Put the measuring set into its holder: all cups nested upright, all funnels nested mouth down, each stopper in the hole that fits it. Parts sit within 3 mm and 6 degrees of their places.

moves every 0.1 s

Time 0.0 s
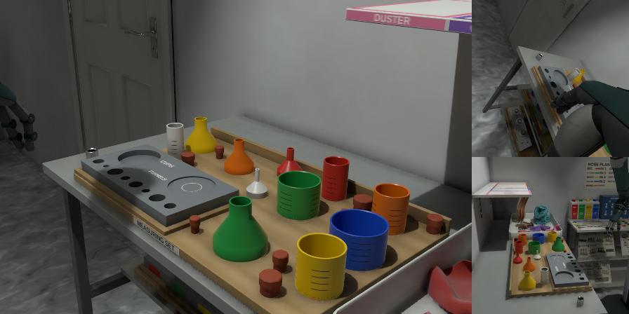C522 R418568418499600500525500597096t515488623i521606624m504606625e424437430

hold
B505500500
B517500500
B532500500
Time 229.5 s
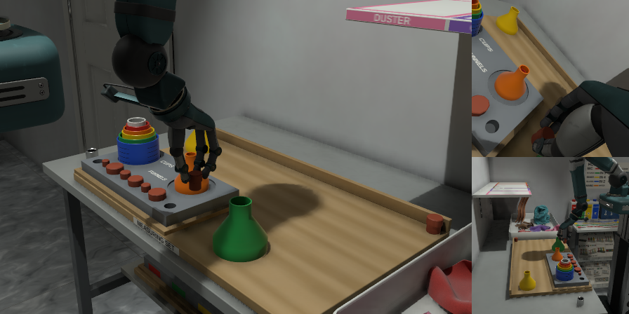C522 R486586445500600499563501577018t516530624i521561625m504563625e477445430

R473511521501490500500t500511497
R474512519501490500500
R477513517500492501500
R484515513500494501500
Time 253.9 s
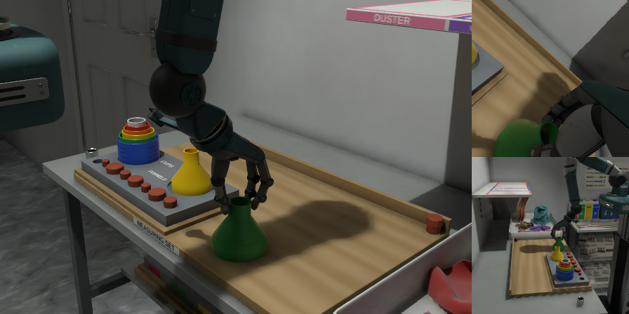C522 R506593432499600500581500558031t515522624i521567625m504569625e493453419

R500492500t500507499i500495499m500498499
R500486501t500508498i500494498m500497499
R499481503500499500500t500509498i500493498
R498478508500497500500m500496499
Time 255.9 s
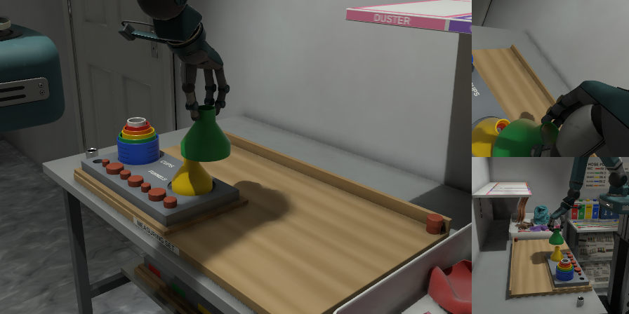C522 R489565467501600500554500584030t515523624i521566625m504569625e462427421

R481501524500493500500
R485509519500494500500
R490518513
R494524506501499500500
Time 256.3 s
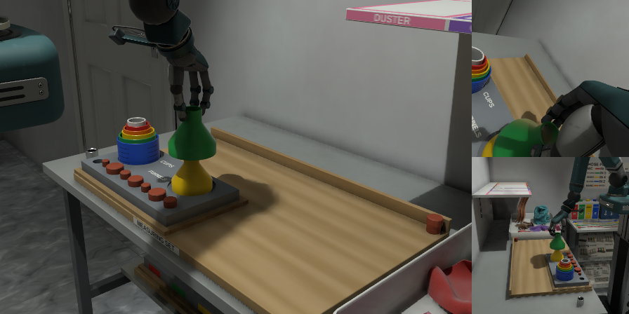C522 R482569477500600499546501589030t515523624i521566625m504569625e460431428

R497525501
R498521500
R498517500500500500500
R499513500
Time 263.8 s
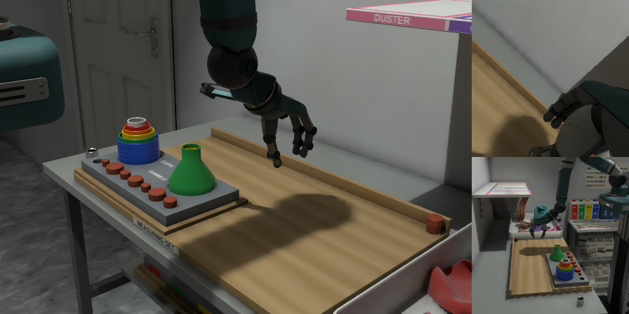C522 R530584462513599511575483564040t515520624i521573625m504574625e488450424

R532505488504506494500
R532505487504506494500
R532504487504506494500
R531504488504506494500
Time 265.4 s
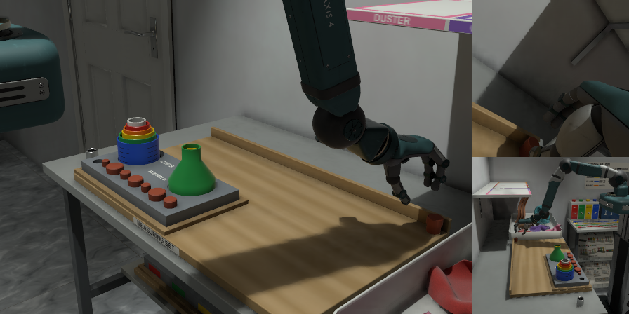C522 R584594445535592516584461537040t515520624i521573625m504574625e508475409

R519520497500502499500
R514519499
R509517501
R506513502
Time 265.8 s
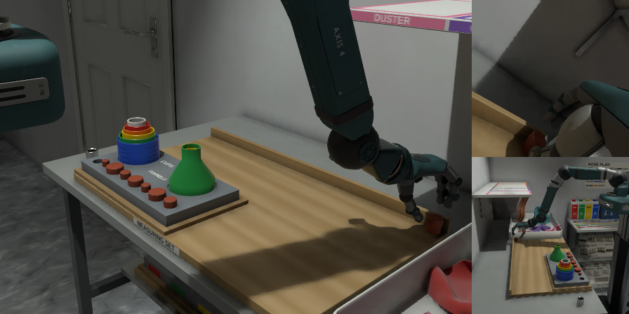C522 R589601445536592515585461536040t515520624i521573625m504574625e510485408

R504510502
R502505501
hold
hold
hold
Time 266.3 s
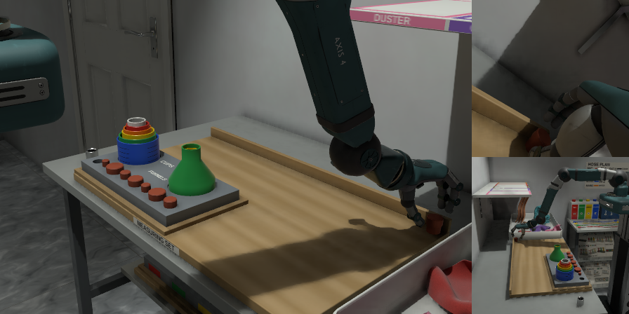C522 R590604446536592515584461536040t515520624i521573625m504574625e510488409

R500502500
R501504500
R501505500
R501504500
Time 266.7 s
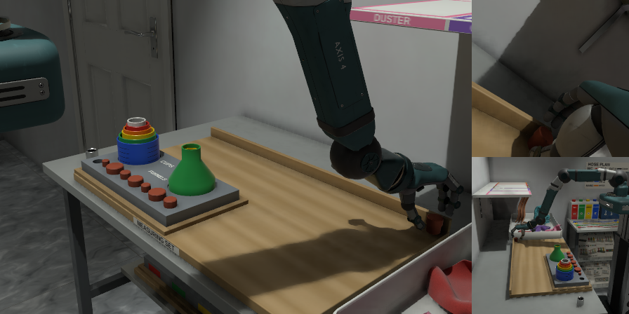C522 R590605446536592515584461536040t515520624i521573625m504574625e510490409

R500503500
hold
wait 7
Rt500505500i500496500m500495500
hold
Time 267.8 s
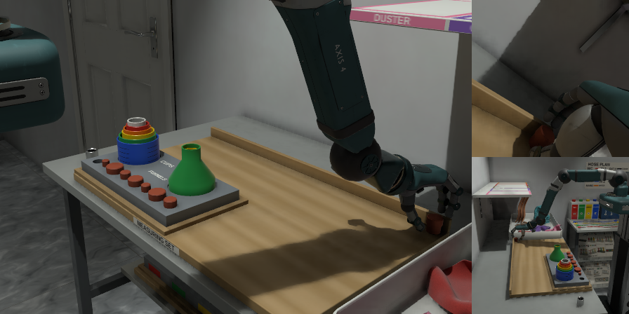C522 R590606446536592515584461536038t515520624i521573625m504573625e510491409

Rt500505500i500496500m500495500
Rt500505500i500496500m500495500
Rt500504500i500496500m500495500
Rt500504500i500496500m500495500
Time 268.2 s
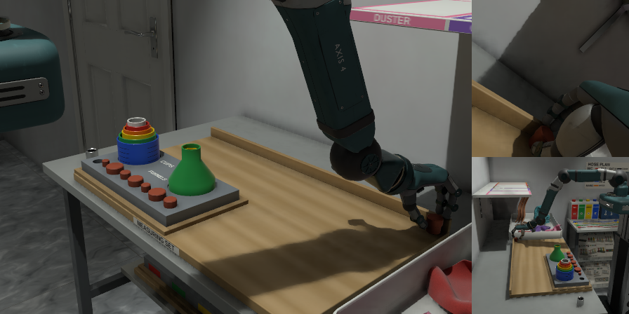C522 R591606446536592515584460536026t515527625i521567625m504568625e510490409

Rt500505500i500496500m500494500
Rt500500499i500495500
Ri501500500m500493499
Ri500501500m500492499
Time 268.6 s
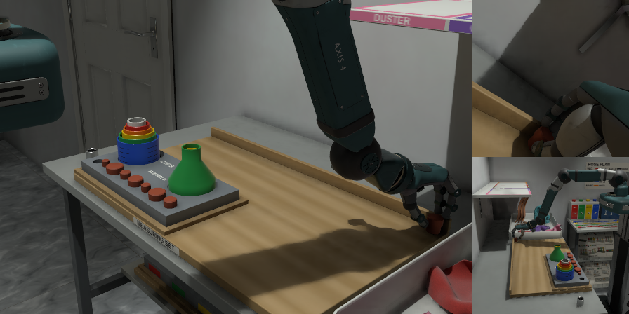C522 R591605446537592515584460536024t515526624i521564626m504566626e510490409

R499502500500500501500
Rt500499501m500492499
Rt500503500i500497499m501496498
Rt500507499i500495499m501495497
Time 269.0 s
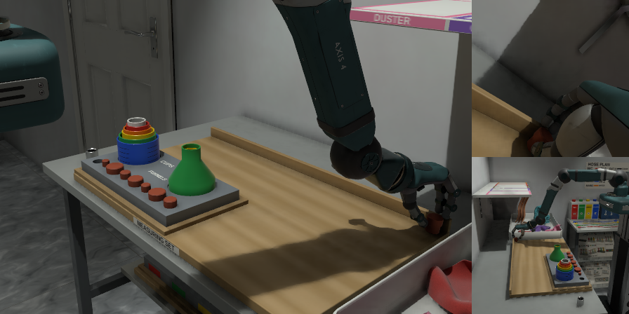C522 R591605446537592516584460536024t515525625i521565625m504564627e510490409

hold
Rt500507498i500496499
hold
Rt500506499
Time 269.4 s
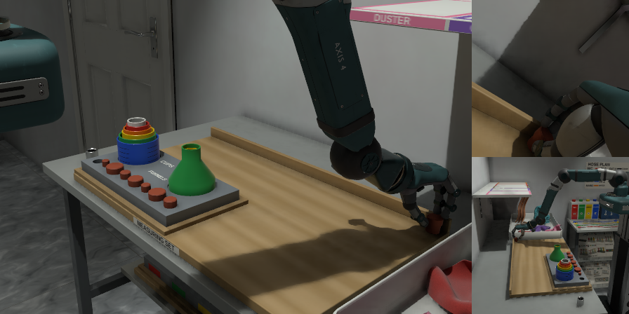C522 R591605446536592516584460536021t515528624i521562625m504564626e510490409

hold
hold
R499502499
R498502498
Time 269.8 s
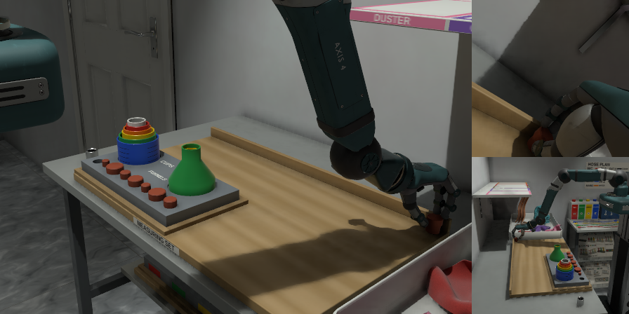C522 R590605446536592515584461536021t515527624i521562625m504564626e510490409

R496501498
R495500498
R494500498
R493500497
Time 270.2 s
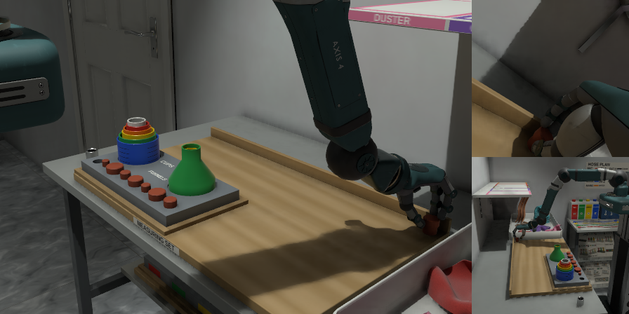C522 R589605445536592515585461536021t515527624i521562625m504564626e510489409

R492500497
R492500497
R493500498
R495501499
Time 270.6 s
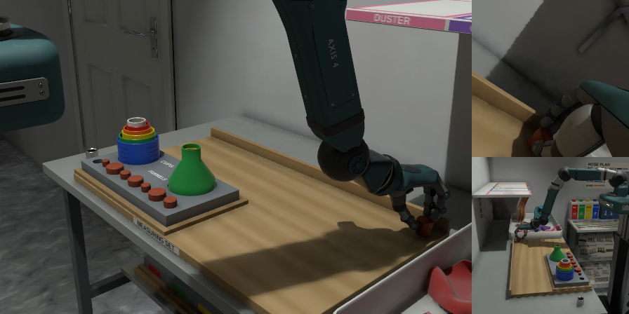C522 R585605444536592515585461536021t515527624i521562625m504564626e510487409

R497501499
R497501499
hold
R498500500
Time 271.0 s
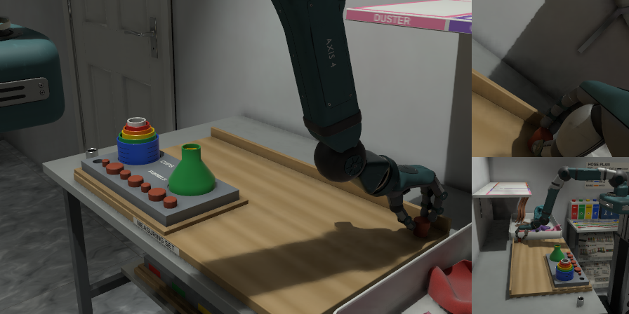C522 R584605443536592516584461536021t515528624i521562625m504564626e510487409

hold
hold
hold
Rt500504499i500498500m500498500
Rt500501500i500499500m500499500
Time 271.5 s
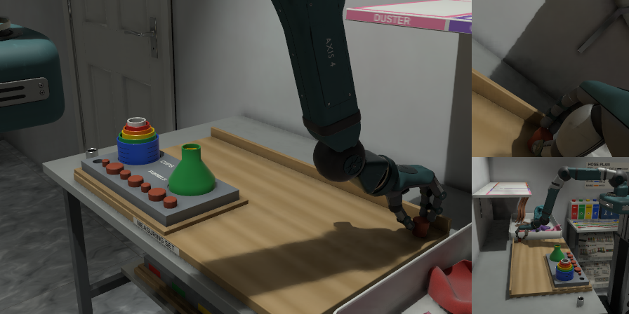C522 R584605443536592516585461536021t515528624i521562625m504564626e510487409

Rt500498500i500502500m500502500
Rt500496500i500504500m500504500
Rt500492500i500509500m500510500
Rt500492500i500511500m500511499
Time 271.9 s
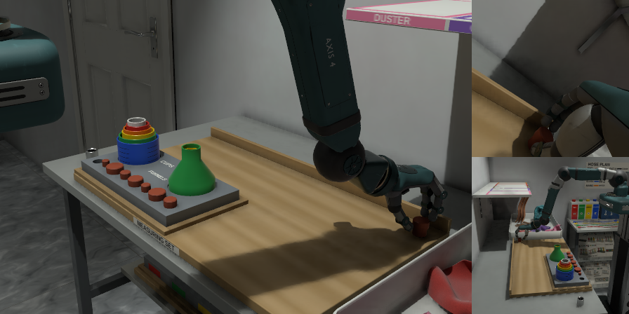C522 R584605443536592515585461536027t515525624i521565625m504567626e510487409

Rm500507499
Rt500498500
hold
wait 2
R501500500
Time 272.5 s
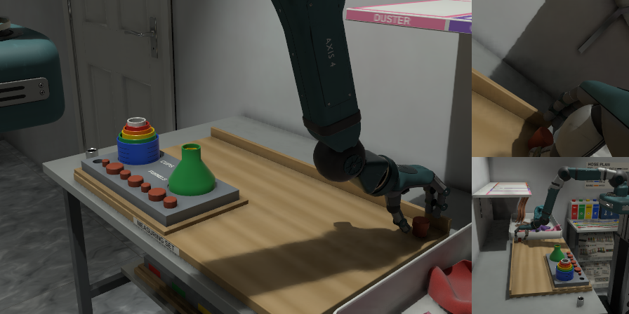C522 R584605444536592516585461536042t515518625i521575625m504576625e510487409

R501500500500500501500
R500501500499500502500
R500500500499500503500
R501500500498500505500
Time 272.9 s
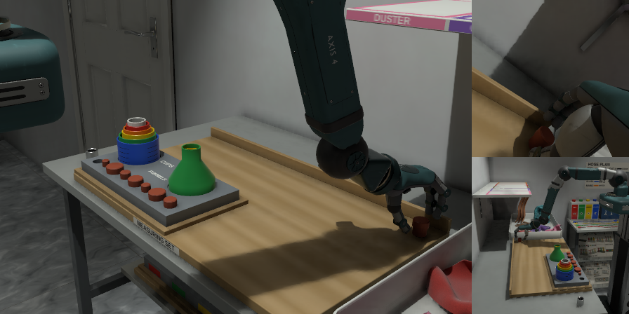C522 R584606444533593515586464537042t515518625i521575625m504576625e510486409

R502500500497500507500
R502499501496500509500
R502499501496500510500
R502500501496500511500
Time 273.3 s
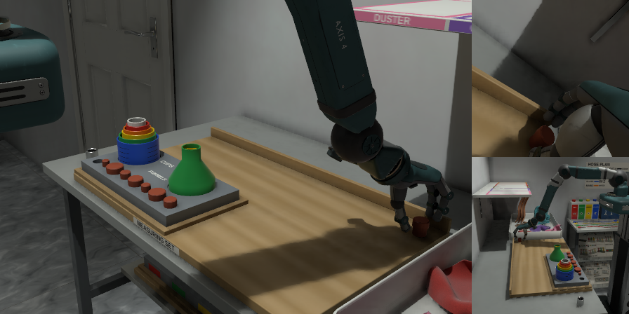C522 R584606444521597509589477538042t515518625i521575625m504576625e510483409

R502500501496500511500
R502499500496500510500
R502499500496500509500
R501499501497500508500
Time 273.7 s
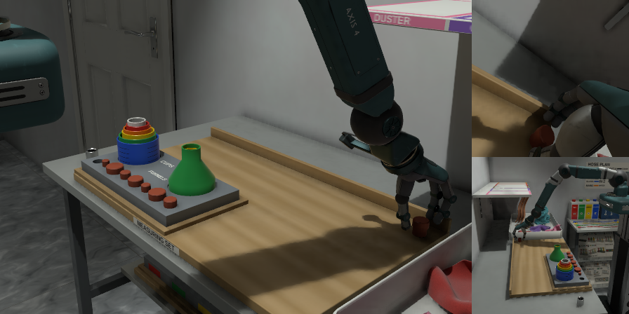C522 R584606444505600502592494539042t515518625i521575625m504576625e510482408

R500499501498500506500
R500500500498500504500
R501500500
hold
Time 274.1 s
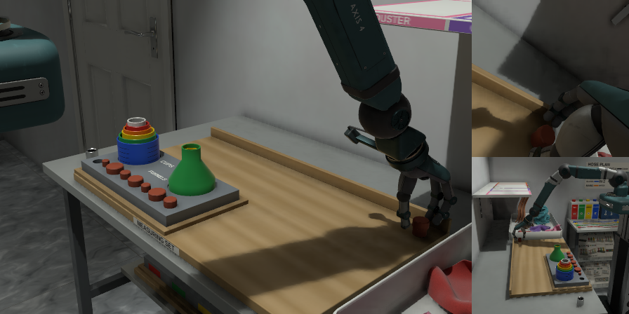C522 R584606444500600500592500539042t515518625i521575625m504576625e510483409

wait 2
R500501500t500506500i500496500m500495500
R501501501
R501501501t500506500m500495500
Rt500505500i500496500m500495500
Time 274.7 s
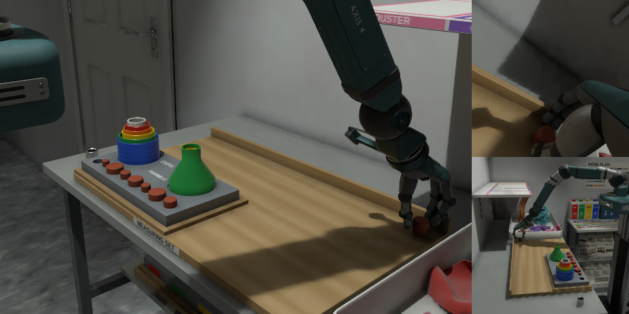C522 R584606444500600500592500539032t515524625i521571625m504570625e510483409

Rt500505500m500495500
Rt500504500i500497500m500495500
Rt500505500i500496500m500495500
Rt499500500m500501500
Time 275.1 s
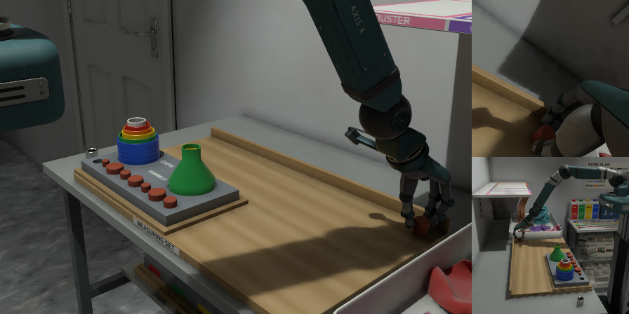C522 R584606444500600500592500539024t516528625i521566625m504566626e510483409

Rt500499500i500496501m500501500
Ri500496500
Ri500495500
Rt500504499i500498499m500499499
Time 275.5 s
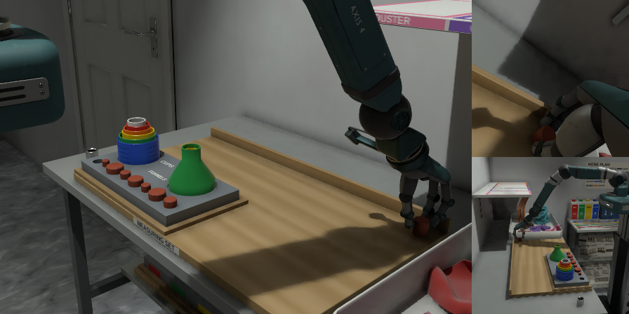C522 R584606444500600500592500539024t515526625i522563626m504567626e510483409

Rt500508498i499497499m500498499
hold
hold
Rt501507499i500496499m500498500
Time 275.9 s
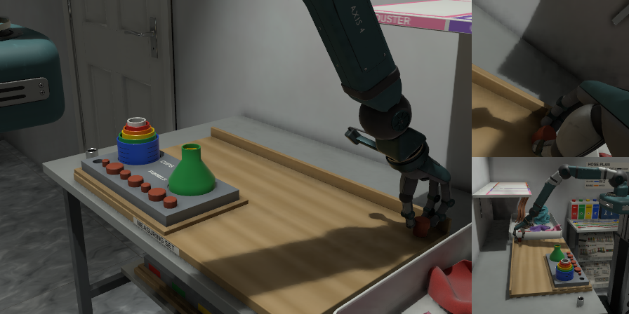C522 R584606444500600500592500539022t515528624i521563625m504567625e510483409

Ri500495499
Rm500497499
Rt500507498
hold
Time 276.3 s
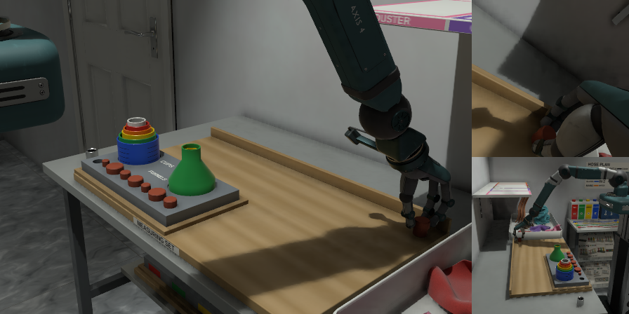C522 R584606444500600500592500539021t515529625i521563626m504566625e510483409

hold
hold
hold
hold
R500495500
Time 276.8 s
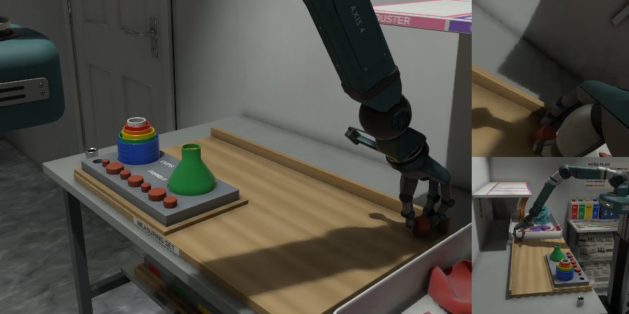C522 R584606444500600500592500539021t515529624i521563625m504566625e510483409

R500489500
R498483500
R493480502500499501500
R485480506500498501500
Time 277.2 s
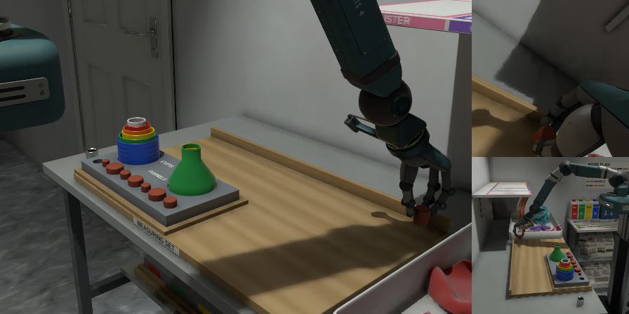C522 R583600444500600500592500540021t515529624i521563625m504566625e509477409

R477484508500497500500
R472488510500496500500
R469490511500495500500
R468490512500495501500
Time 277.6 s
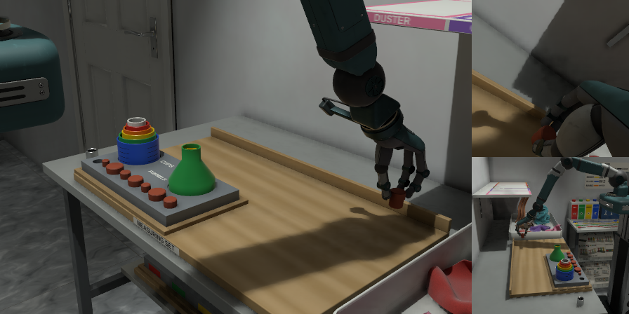C522 R572594448501600500589499545021t515529624i521563625m504566625e505467411

R468489513500496501500t500508498i500495498
R469489513500496501500t501509498i500494498m500497499
R470490513500495500500t501508498i500495498
R471490513500495500500t501509498
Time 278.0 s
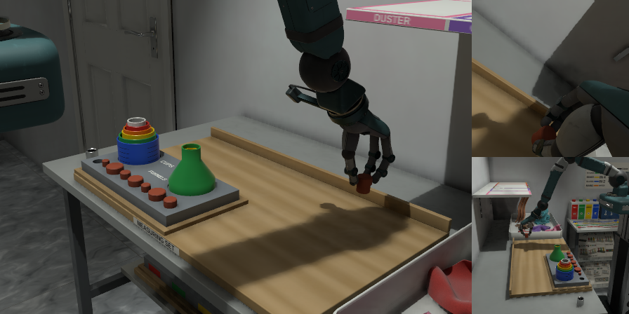C522 R558589453500600500586500551021t515529624i521562625m504566625e499458415

R472490514500495501500t500507498i499496499
R472491513500495501500
R471492512500495500500
R470492512500495500500
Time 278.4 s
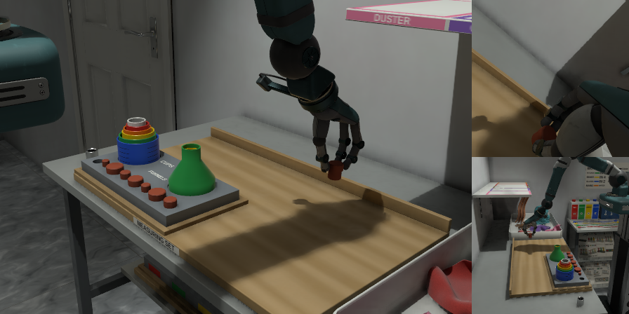C522 R546585458500600500582500557021t515529624i521563625m504566625e494452418

R470490513500494500500
R470489513500494500500
R470488513500494500500
R470488514500494500500
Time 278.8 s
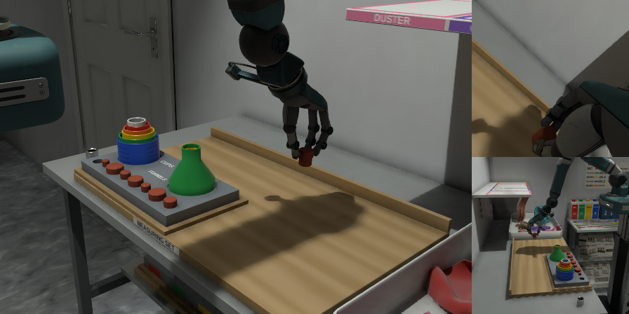C522 R533581463501600500577499564021t515529624i521563625m504566625e487446421

R469490515500494501500
R469491515501494501500
R469491514501494500500
R469492513500493500500
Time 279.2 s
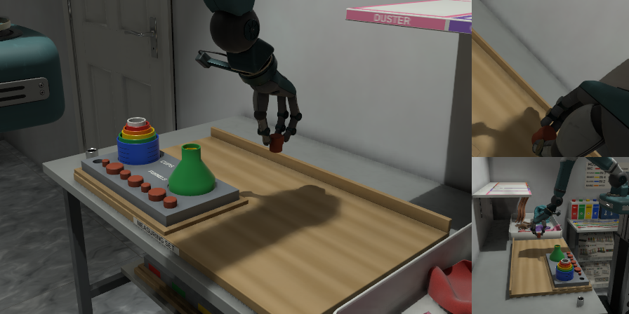C522 R521577468501600501571499570021t515529624i521563625m504566625e480441424

R469492514500493500500
R469494514500493500500
R468496513501493500500
R468498514501493500500
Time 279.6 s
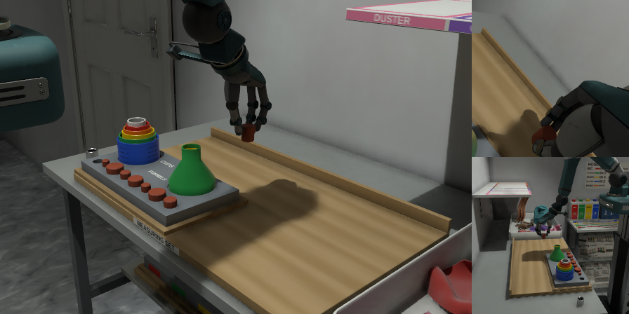C522 R507574474501600502562498578021t515529624i521563625m504566625e473438426

R468499514500492500500
R467499514500492500500
R467498513501492500500
R467498514501492500500
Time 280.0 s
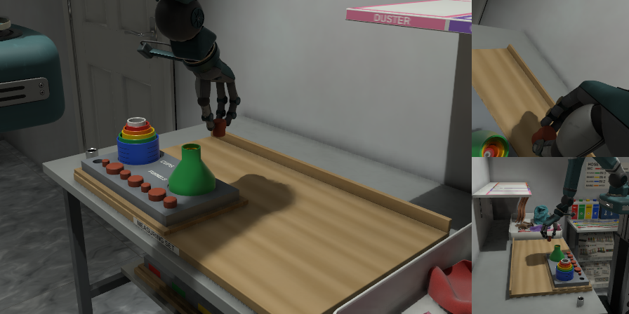C522 R493573479502600502553497585021t515529624i521563625m504566625e466437430

R467499515500492501500
R468499515500492501500
R469499514501492500500
R469500514501492500500
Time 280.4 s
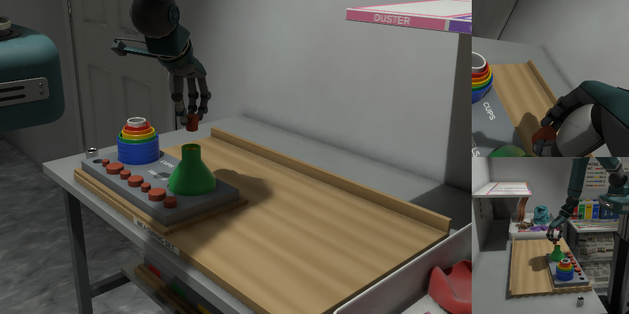C522 R481573484501600503543497590021t515529624i521563625m504566625e459436433

R468500515500492500500
R467500515500492501500
R467500514501492501500
R467500513501492500500
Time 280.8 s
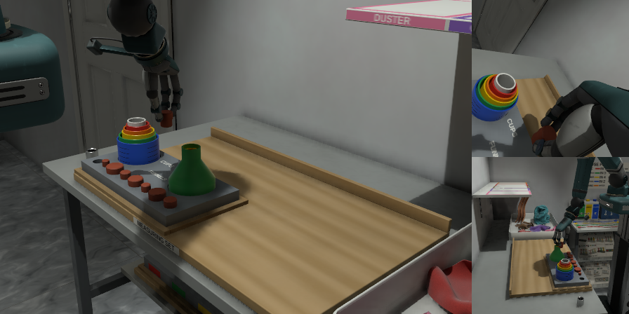C522 R466573491501600503531497595021t515529624i521563625m504566625e452436436

R468500513500492500500
R468500514500492500500
R468500514500493500500
R468501513501493501500
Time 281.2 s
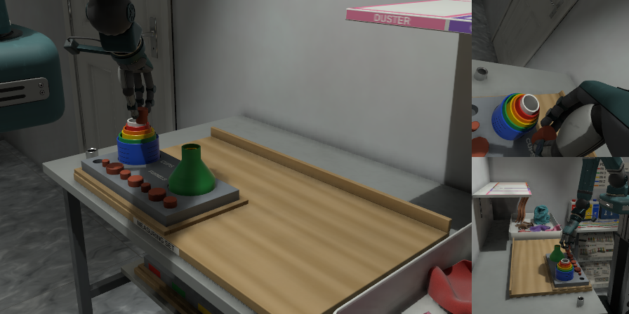C522 R453573497500600504519496598021t515529624i521563625m504566625e445437439

R467503512501493500500
R468507513500492500500
R469511513500493500500
R471515512500494501500
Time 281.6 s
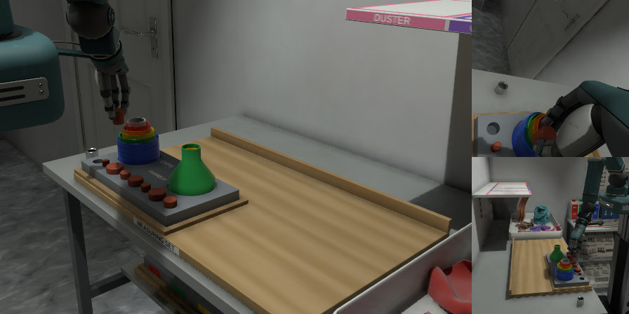C522 R439576502500600504508496600021t515529624i521563625m504566625e438441443

R474518511500494500500
R477521510500495500500
R480524509501496500500
R485526506501497500500
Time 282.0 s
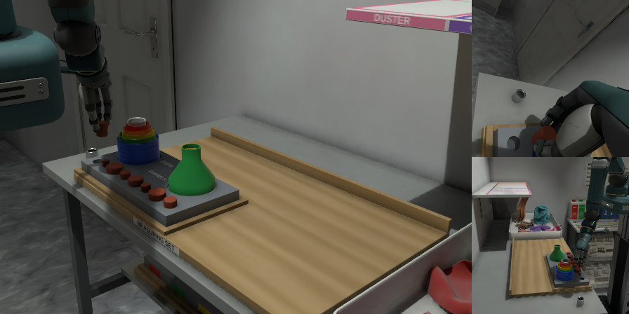C522 R429585506500600504501496600021t515529624i521563625m504566625e432449449

R491526503500498500500
R496524501
R499520500
R500515500
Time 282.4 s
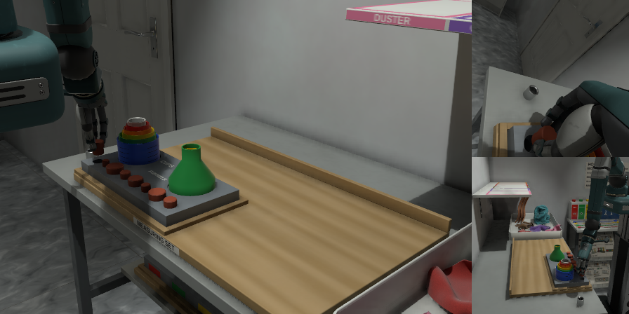C522 R427596507500600503499497600021t515529624i521563625m504566625e431459454

R500510500
hold
hold
hold
hold
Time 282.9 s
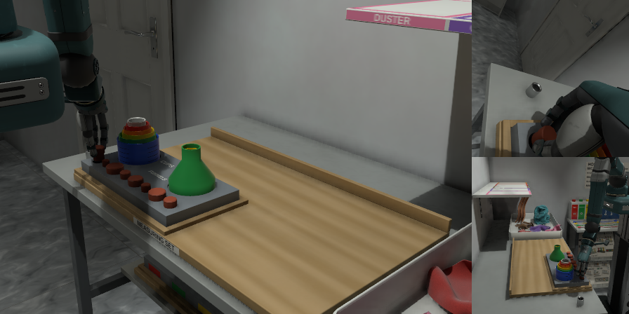C522 R427598507500600504499496600021t515529624i521563625m504566625e431461455

R500501500
R500501500499501501500
R500501500498501501500
R500501501
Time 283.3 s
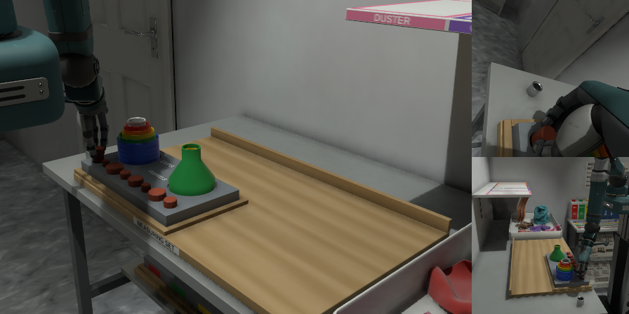C522 R427599507499600502500498600021t515529624i521563625m504566625e431461455

R500501500499500500500
hold
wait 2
R499500500
hold
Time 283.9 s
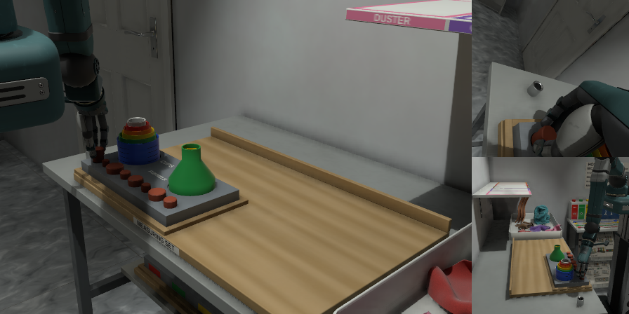C522 R427599507499600501500499600021t515529624i521563625m504566625e431461455

R500501500
R500502500
R500503500
R500504500
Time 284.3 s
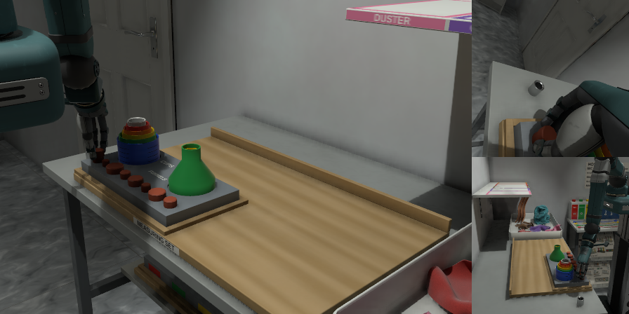C522 R427600507499600501500499600021t515529624i521563625m504566625e431462455

R500503500
R499503500
R499503500
R500502501
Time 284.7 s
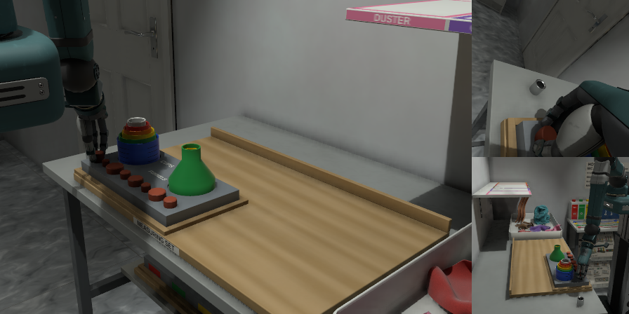C522 R426601507499600501500499600021t515529624i521563625m504566625e431464456

R500502501
hold
R500502500
hold
